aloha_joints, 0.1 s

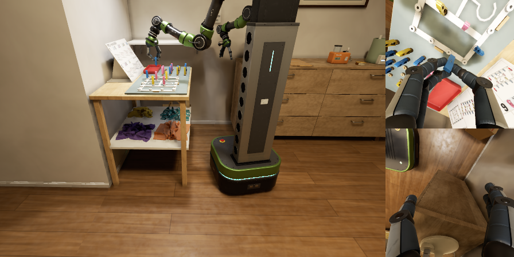R joints -23 55 21 -1 -116 4, 618 0 867, 2 -6 -100, 94 35 0, 126, tips 0 -75 146, 12 74 147, -12 74 147. L joints 57 14 100 -25 -91 -137, 320 643 919, 2 -12 -99, -26 96 -12, 0, tips 0 10 144, 12 -13 146, -12 -3 144. Torso joints 657. Base. Camera -1268 636 1188, 87 -15 -48, -17 -99 0
[0.986, 0.243, 1.754, -0.430, -1.594, -2.391, 0.00, 0.000, 0.010, 0.144, 0.012, -0.013, 0.146, -0.012, -0.003, 0.144, -0.408, 0.952, 0.372, -0.018, -2.023, 0.074, 1.00, 0.000, -0.075, 0.146, 0.012, 0.074, 0.147, -0.012, 0.074, 0.147, 0.657, 0.000, 0.000, 0.000]

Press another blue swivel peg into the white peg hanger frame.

[1.133, 0.284, 1.693, -0.376, -1.535, -2.504, 0.00, 0.000, 0.002, 0.141, 0.012, -0.002, 0.142, -0.012, -0.001, 0.144, -0.408, 0.952, 0.371, -0.018, -2.022, 0.074, 1.00, 0.000, -0.075, 0.146, 0.012, 0.074, 0.147, -0.012, 0.074, 0.147, 0.657, 0.000, 0.000, 0.000]
